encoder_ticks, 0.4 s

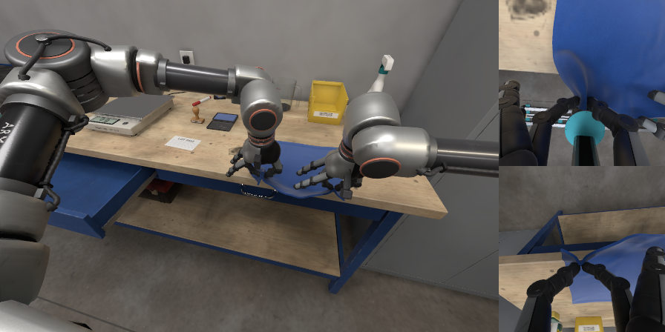R joints 100 33 -93 124 83 -88 2, 545 -108 218, 27 -2 -96, 0 100 -2, 2, tips 0 -12 144, 23 96 135, 0 8 145, -23 93 137. L joints 113 27 -108 100 -86 75 -18, 545 90 220, 27 0 -96, 0 -100 0, 6, tips 0 14 144, 23 -93 136, 0 -9 146, -23 -93 137. Torso joints 609. Base. Camera 132 21 602, 74 19 -65, 25 -97 0
3190,2421,987,3464,2989,1042,2067,2,0,-12,144,23,96,135,0,8,145,-23,93,137,3334,2353,823,3184,1073,2902,1839,6,0,14,144,23,-93,136,0,-9,146,-23,-93,137,609,0,0,2048

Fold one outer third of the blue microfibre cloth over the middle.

3193,2354,1028,3213,3181,979,1886,0,0,-11,144,23,98,134,0,6,145,-23,94,136,3283,2302,843,2932,1230,3021,1621,3,0,12,144,23,-94,136,0,-8,145,-23,-94,135,609,0,0,2048
